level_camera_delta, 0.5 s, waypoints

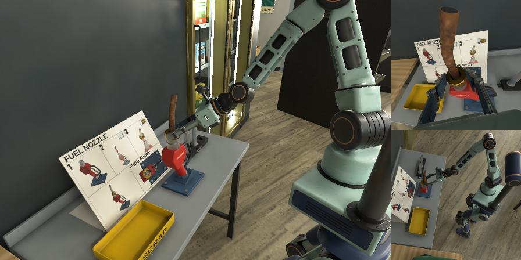R -75 437 805, -79 58 18, 22 0 98, 53. Camera 720, 0 47 88, 100 0 0

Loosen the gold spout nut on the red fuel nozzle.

R497498503502433500486
